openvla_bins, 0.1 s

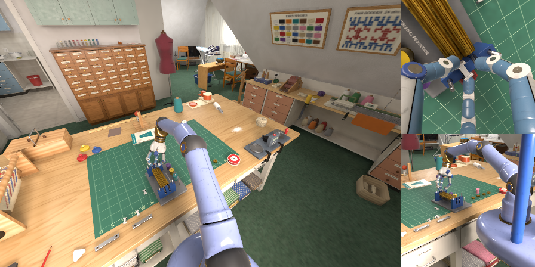R -266 178 862, -26 92 29, -89 -35 29, 26, tips 0 -21 146, 16 9 145, -19 12 146. Camera 750, 0 -80 -60

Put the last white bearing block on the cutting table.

128 127 127 128 128 128 19 128 128 128 128 128 128 128 128 128
